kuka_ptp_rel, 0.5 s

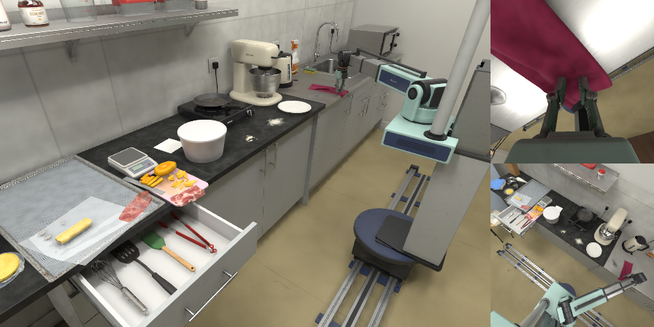R joints 36 91 142 110 0 -91 1, 629 -415 159, 0 0 -100, -60 -80 0, 23. Torso joints 605. Base. Camera -126 1579 834, 53 -66 -53, -78 -62 0

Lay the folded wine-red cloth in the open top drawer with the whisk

PTP_REL {A1 1.95, A2 1.58, A3 -5.8, A4 -5.6, A5 4.74, A6 -0.74, A7 4.95}
GRIP(27.6)
